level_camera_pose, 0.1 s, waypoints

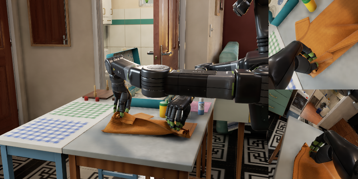R 171 410 1134, -15 97 -18, -64 -23 -73, 2, tips 16 41 122, 20 58 125, 4 58 124, -13 54 122, -28 56 109. L -55 386 1237, -14 93 -33, -35 -36 -87, 3, tips 15 -37 124, 21 -54 126, 4 -56 125, -12 -49 122, -28 -51 109. Base. Camera 460, 0 22 98, 100 2 0
R543602534485597482436477427002t500500500i500500500m500500500r500500500l500500500 L486596559486593467465464413003t500500500i500500500m500500500r500500500l500500500 B500500500

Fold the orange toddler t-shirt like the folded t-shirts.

R543603534484597481435475428000t500504499i500496499m500498499 L486597560485593466464463414000t500498500i500501499m500501499l500499500 B500499500
